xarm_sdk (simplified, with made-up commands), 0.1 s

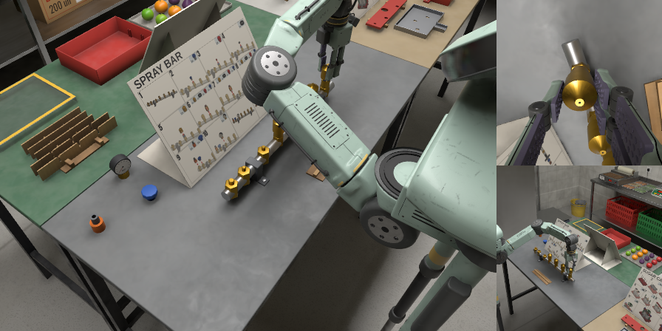R 581 -402 123, 0 0 -100, -94 34 0, 32. Base. Camera 191 548 830, 38 -55 -75, -82 -58 0
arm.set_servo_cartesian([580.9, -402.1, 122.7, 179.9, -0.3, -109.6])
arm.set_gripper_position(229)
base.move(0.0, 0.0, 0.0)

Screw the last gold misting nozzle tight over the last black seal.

arm.set_servo_cartesian([580.9, -402.0, 117.7, 179.9, -0.3, -109.6])
arm.set_gripper_position(172)
base.move(0.1, -0.2, 0.0)
